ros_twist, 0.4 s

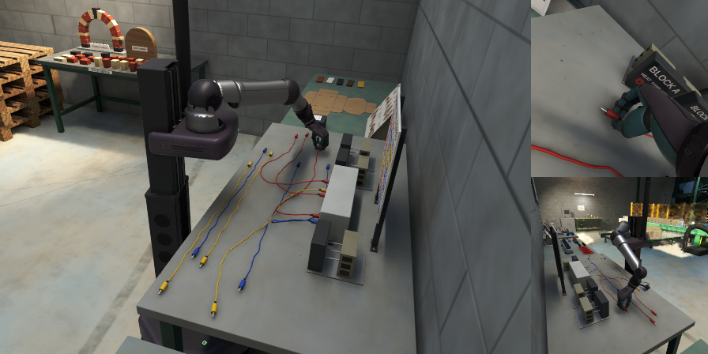R 483 541 21, 0 0 -100, 99 -16 0, 8, tips 15 35 124, 24 59 125, 6 56 125, -10 40 61, -21 40 55. Base. Camera 400 -1215 855, -9 86 -51, 99 13 5

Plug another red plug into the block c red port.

twist: {linear: {x: -0.015, y: -0.074, z: 0.106}, angular: {x: 0.00, y: 0.00, z: -0.15}}
gripper: {position: 0.000}
thumb: {thumb_x: 0.000, thumb_y: 0.000, thumb_z: 0.000}
index: {index_x: 0.000, index_y: 0.000, index_z: 0.000}
middle: {middle_x: 0.000, middle_y: 0.000, middle_z: 0.000}
ring: {ring_x: 0.000, ring_y: 0.001, ring_z: -0.004}
little: {little_x: -0.001, little_y: -0.001, little_z: -0.002}
cmd_vel: {linear: {x: 0.000, y: 0.000}, angular: {z: 0.000}}
